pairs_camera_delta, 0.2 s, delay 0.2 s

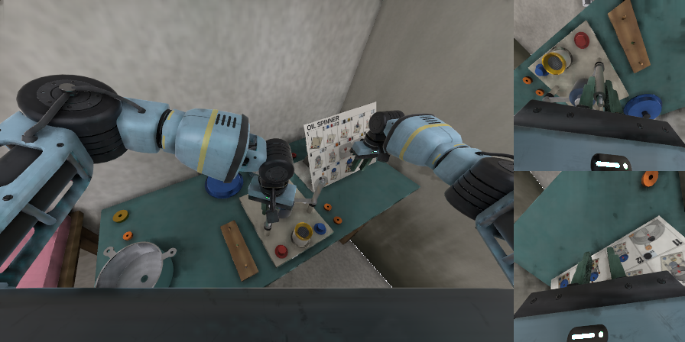R 410 -14 694, 1 67 74, -99 9 -8, 29. L 37 119 504, 0 67 74, -95 -22 20, 17. Base. Camera 633, 0 -67 -74

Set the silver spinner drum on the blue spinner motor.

R: position x=+0 y=+0 z=+0 | L: position x=+0 y=+1 z=+1 grip=+12 | base forward=+0 left=+0 turn_left=+0.0
